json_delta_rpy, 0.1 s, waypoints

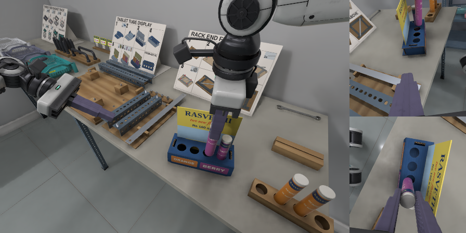R 439 -20 188, 12 -1 -99, 99 -5 12, 27. L 471 301 139, 17 -80 -57, -99 -14 -10, 0. Base. Camera 152 18 473, 73 16 -67, 22 -98 0

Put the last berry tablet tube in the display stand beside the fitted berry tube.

{"right": {"position": {"x": 5.9, "y": 1.3, "z": -10.0}, "rotation": {"roll": 0.1, "pitch": -1.8, "yaw": -0.2}, "grip": 0.00}, "left": {"position": {"x": -0.3, "y": 0.2, "z": -0.8}, "rotation": {"roll": 0.1, "pitch": 0.0, "yaw": -0.3}}, "base": {"forward": 0.1, "left": 0.0, "turn_left": 0.0}}
